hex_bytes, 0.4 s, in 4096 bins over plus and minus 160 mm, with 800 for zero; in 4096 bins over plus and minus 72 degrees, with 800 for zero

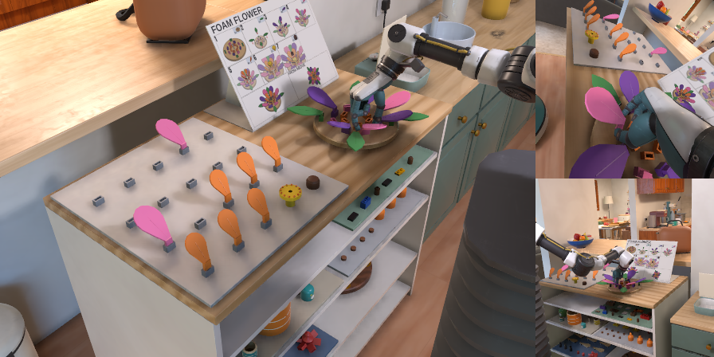R 241 727 1218, 0 98 -20, -98 -4 -22, 16, tips 15 25 124, 15 69 126, 6 43 71, -10 41 62, -22 40 56. Base. Camera 774, -1 59 81, 100 2 0

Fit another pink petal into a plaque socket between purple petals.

7F980573D800800800D647FF81180080080080080080080F8017FB8228057F4820800800800
